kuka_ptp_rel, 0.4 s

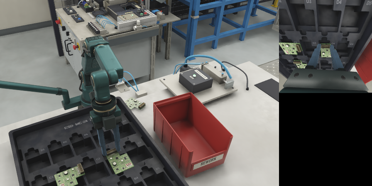R joints 5 28 68 0 74 -1, 357 -71 70, 18 -2 -98, 7 100 0, 32. Camera 893 -258 712, -70 37 -61, 47 88 0

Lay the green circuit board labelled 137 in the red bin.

PTP_REL {A1 0.27, A2 12.77, A3 -27.87, A4 0.40, A5 20.92, A6 0.23}
GRIP(22.0)
